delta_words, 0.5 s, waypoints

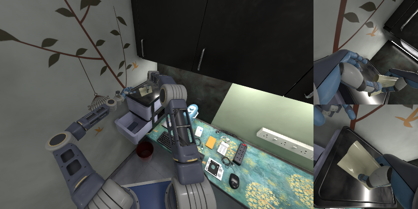R -82 514 769, 0 100 -1, -45 1 89, 0, tips 13 37 102, 17 48 105, 3 46 104, -11 45 102. L -194 467 725, 90 0 44, 44 -1 -90, 39, tips 13 -4 104, 13 -75 105, 5 -36 63, -8 -34 56. Camera 999, 0 65 76, 100 0 0

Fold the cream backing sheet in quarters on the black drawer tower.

R right 0 open 1t501508497i500494498m500498499r500499499 L right 21 down 11 away 11 tipnear 14 cw 4 tipright 11 close 2t500499500i500502500m500500500r500500500
